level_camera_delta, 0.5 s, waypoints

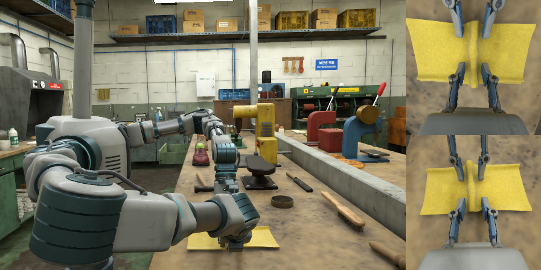R 65 371 706, 0 66 75, 100 0 -1, 34. L 62 373 785, 0 94 -33, -100 0 0, 35. Base. Camera 1242, 0 12 99, 100 3 0

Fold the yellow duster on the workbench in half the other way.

R500502500494499501477 L501503500507500500478 B500500500
